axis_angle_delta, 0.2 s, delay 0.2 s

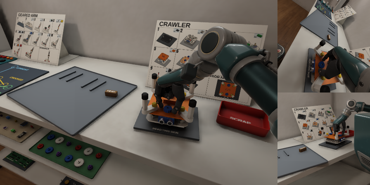R 519 -19 80, 0 0 -100, -3 100 0, 18, tips 15 24 124, 15 70 126, 7 44 71, -10 41 63, -21 40 57. Camera 171 -230 377, 62 59 -53, 68 -73 -1

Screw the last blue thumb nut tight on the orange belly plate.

position: -0.1 -0.1 -0.1; rotation: 0.01 0.01 1.00 2.0; gripper: 1.8; thumb: 0.0 0.0 0.0; index: -0.1 0.0 0.0; middle: 0.0 0.0 0.2; ring: 0.0 -0.1 0.3; little: 0.0 -0.1 0.3
